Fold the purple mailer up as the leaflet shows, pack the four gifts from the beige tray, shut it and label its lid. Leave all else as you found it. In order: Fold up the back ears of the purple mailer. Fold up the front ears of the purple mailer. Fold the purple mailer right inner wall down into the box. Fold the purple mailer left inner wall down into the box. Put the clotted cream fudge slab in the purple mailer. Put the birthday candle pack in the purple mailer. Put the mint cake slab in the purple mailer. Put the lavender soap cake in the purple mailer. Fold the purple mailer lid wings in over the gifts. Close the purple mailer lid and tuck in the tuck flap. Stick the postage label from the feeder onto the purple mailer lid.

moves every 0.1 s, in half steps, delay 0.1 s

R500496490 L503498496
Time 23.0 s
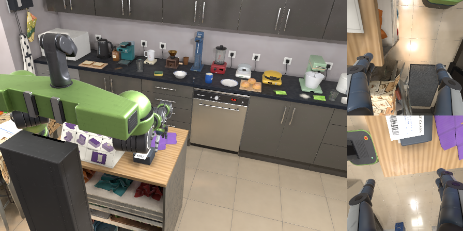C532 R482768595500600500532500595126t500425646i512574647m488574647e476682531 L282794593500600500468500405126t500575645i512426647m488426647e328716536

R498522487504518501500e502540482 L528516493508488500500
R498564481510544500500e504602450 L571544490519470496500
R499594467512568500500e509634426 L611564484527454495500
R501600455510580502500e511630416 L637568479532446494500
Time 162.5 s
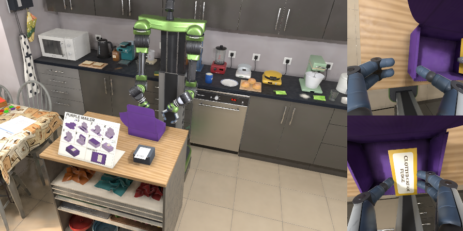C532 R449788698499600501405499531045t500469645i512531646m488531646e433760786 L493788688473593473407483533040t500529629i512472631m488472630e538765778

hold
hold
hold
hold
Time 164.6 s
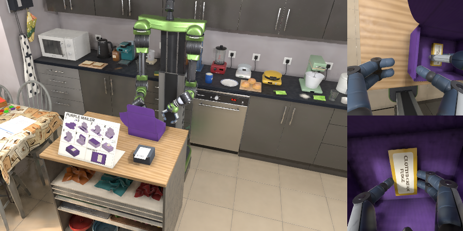C532 R452814697500600500405500532045t500469645i512531646m488531646e434761789 L493788688473593473407483533040t500529629i512472631m488472630e538765778

hold
hold
Rt500506499i500495499m500495500
Rt500501500i500500501m500499500
Rt500499500i500502500m500501500
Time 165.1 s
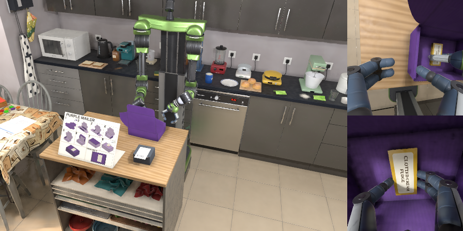C532 R452814697500600500405500532045t500468645i512531646m488531646e434761789 L493788688473593473407483533040t500529629i512472631m488472630e538765778

Rt500497500i500503500m500503500
Rt500497500i500504500m500504500
Rt500494500i500507500m500506500
Ri500507500m500507500
Ri500507500m500507500
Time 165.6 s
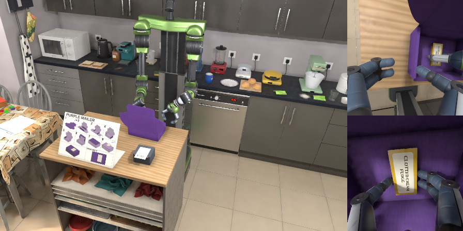C532 R453814697500600500405500532055t500463645i512535646m488535646e434761789 L493788688473593473407483533040t500529629i512472631m488472630e538765778

Ri500506501
Rt500499501m500504501
hold
Rm500499500
R499476504m500498500
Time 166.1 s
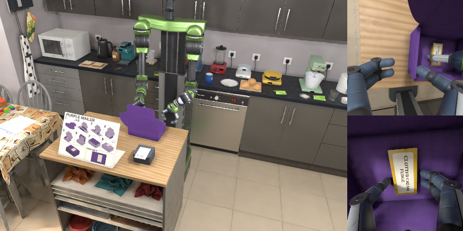C532 R453814697500600500405500532063t500460646i512540647m488541647e434761789 L493788688473593473407483533040t500529629i512472631m488472630e538765778

R499434504m500497500
R500390502i500499500m500498500
R500368502i500497500
R473378511497504504500
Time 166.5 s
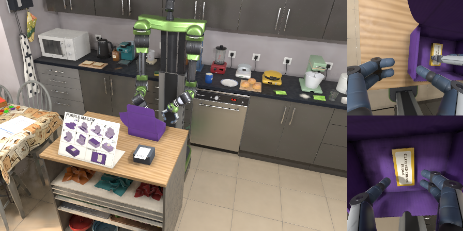C532 R452803697500600500405500532063t500460646i512541647m488539647e434761789 L493788688473593473407483533040t500529629i512472631m488472630e538765778

R427408530491510506500
R379438541489514506500
R351458541490512500500
R339468530495508493500
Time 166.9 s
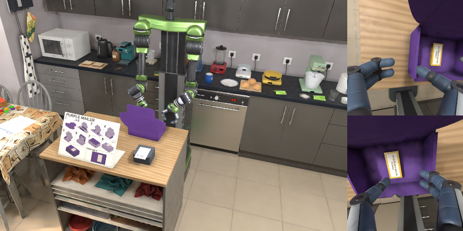C532 R440788701498600495407500537061t500460646i512539647m488539647e432762791 L493788688473592473407482533040t500529629i512472631m488472630e538765778

R335476520498506487500
R333482507498504487500
R333486501500504492500
R334492493500506498500
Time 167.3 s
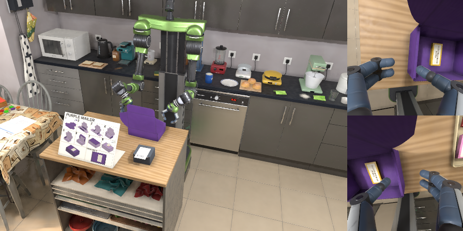C532 R412784703504600493408507540061t500460646i512539647m488539647e424761790 L493788688473593473407483533040t500529629i512472631m488472630e538765778

R336498485501508506500
R338508475504510511500
R340516461507508514500
R344522452510506512500
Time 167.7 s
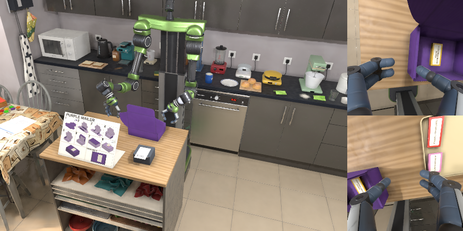C532 R384784700502600494410505544061t500460646i512539647m488539647e412756783 L493788688473593473407483533040t500529629i512472631m488472630e538765778

R346526446511504508500
R361522451507502504500
R391516464504500499500
R429508477
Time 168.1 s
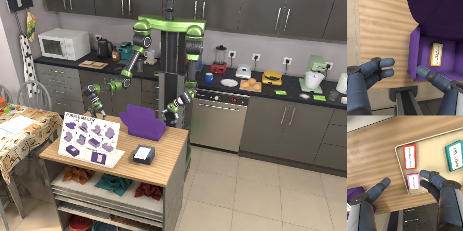C532 R359789691499600500411499546061t500460646i512539647m488539647e398744770 L493788688473593473407483533040t500529629i512472631m488472630e538765778

R465502491500500498500
hold
hold
hold
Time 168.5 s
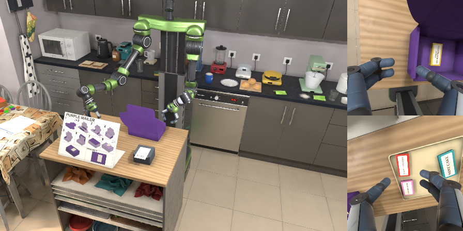C532 R352789689501600500411500546061t500460646i512539647m488539647e391736765 L493788688473593473407483533040t500529629i512472631m488472630e539765779

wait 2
R502498502
hold
R504496503
hold
R504498503
hold
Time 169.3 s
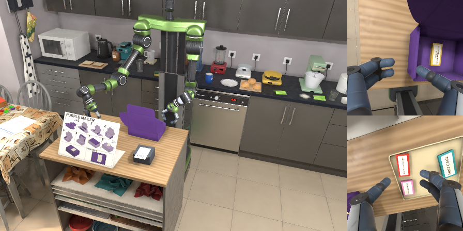C532 R352789689500600500411500546061t500460646i512539647m488539647e391736765 L493788688473593473407483533040t500529629i512472631m488472630e538765779

hold
R504526501t500501500m500499500
R506556501t500505499i500496499m500496500
R510580500t500503500m500497500
R508586500500498502500t500504500m500497500
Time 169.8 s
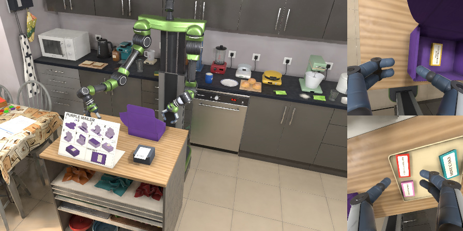C532 R353793689501600500411500546059t500461646i512538647m488538647e391736765 L493788688473593473407483533040t500529629i512472631m488472630e538765779

R506588501t500508499i500493499m500493499
R506584501t500503500i500498500m500498500
R504566503t500499500
R504542503i500502501
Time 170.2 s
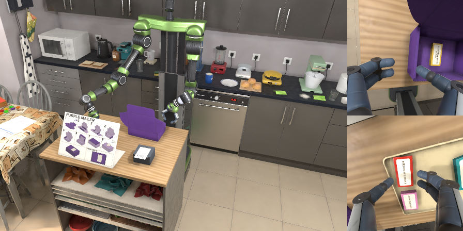C532 R353809689500600501411500545047t500468645i512532646m488532646e390734763 L493788688473593473407483533040t500529629i512472631m488472630e538765779

R504522503
hold
hold
Rt500498500
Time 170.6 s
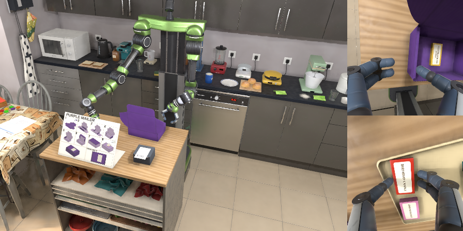C532 R353814689500600500411500545050t500466645i512534646m488534646e389732762 L493788688473593473407483533040t500529629i512472631m488472630e538765779

Rm500501500
Rt500497500
Rt500504500i500495500m500495500
R502502502
hold
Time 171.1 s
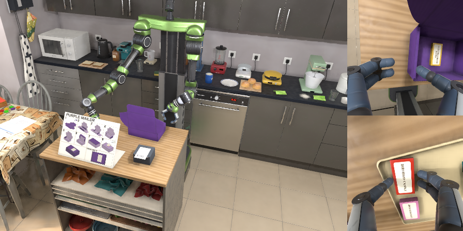C532 R353814689499600500411499545049t500467645i512533646m488532646e389732762 L493788688473593473407483533040t500529629i512472631m488472630e538765778

Rt500504500i500495500m500495500
Rt500504500i500495500m500495500
Rt500501500i500495500
Ri500499500m500499500
R504502503t500506499i500497499m500496499
Rt500511497i500493498m500493498
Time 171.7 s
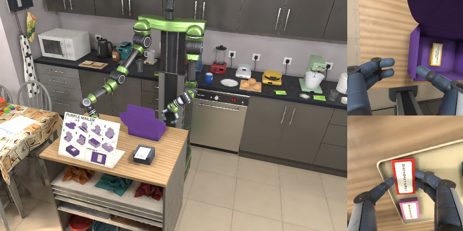C532 R353814689500600500411500545042t500470645i512529646m488528646e389732762 L493788688473593473407483533040t500529629i512472631m488472630e538765778

Rt500514497i500491498m500490498
Ri500491498
Ri500490498m500490498
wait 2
R504466503
R503432505
R502404502
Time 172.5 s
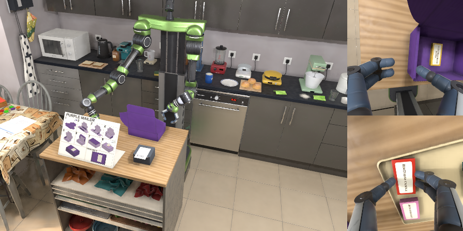C532 R353813689500600500411500545039t500471645i512528646m488528646e389733762 L493788688473593473407483533040t500529629i512472631m488472630e538765778

R509400506
R543418517498498500500
R582444529496498499500
R610466541494496499500
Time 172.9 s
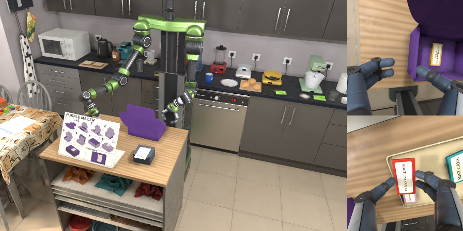C532 R355798689499600499411500545039t500471645i512528646m488528646e393738766 L493788688473593473407483533040t500529629i512472631m488472630e538765779

R621476549494496501500
R624480554492494500500
R626484554490494500500
R627484550490494500500
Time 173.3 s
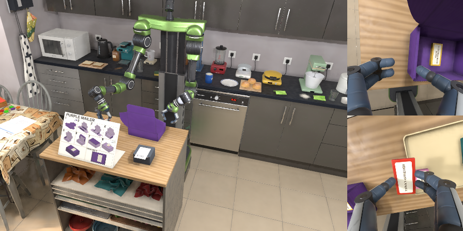C532 R371793695499600496410501543039t500471645i512528646m488528646e406752777 L493788688473593473407483533040t500529629i512472631m488472630e539765778

R626484544492494500500
R627484536494494501500
R629484528498494500500
R631482518500494498500
